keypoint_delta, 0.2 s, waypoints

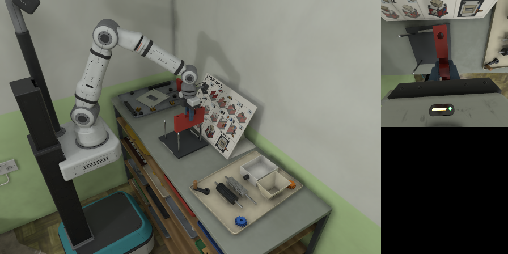R -6 813 1172, 0 100 0, 57 0 -82, 20. Base. Camera 1018, 0 60 80, 100 0 0

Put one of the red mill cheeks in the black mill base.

R499506501513500484491500516 B500500500
